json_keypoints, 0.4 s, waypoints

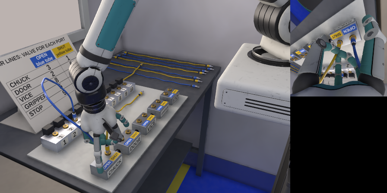R 459 265 947, 2 -22 -98, 99 13 -1, 0, tips 0 -10 133, 89 -29 145, 4 1 130, -6 5 132, -90 -29 145. Base. Camera 56 757 1442, 42 -77 -47, -88 -47 -1
{"arm": {"points": [456.6, 291.1, 1063.9, 449.2, 263.9, 946.8, 469.1, 266.4, 946.7], "thumb": [0.0, -10.4, 132.9], "index": [88.9, -28.7, 145.0], "middle": [4.5, 0.9, 130.3], "ring": [-5.6, 5.4, 131.7], "little": [-89.6, -28.9, 144.9]}, "base": [0.0, 0.0, 0.000]}

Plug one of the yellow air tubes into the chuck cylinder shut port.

{"arm": {"points": [456.7, 291.6, 1065.9, 449.4, 264.4, 948.9, 469.2, 266.9, 948.7], "thumb": [0.0, 0.6, 121.9], "index": [93.9, -30.7, 142.0], "middle": [-1.6, -3.1, 123.4], "ring": [2.4, -2.6, 122.7], "little": [-94.6, -30.9, 142.8]}, "base": [0.1, -0.1, -0.001]}
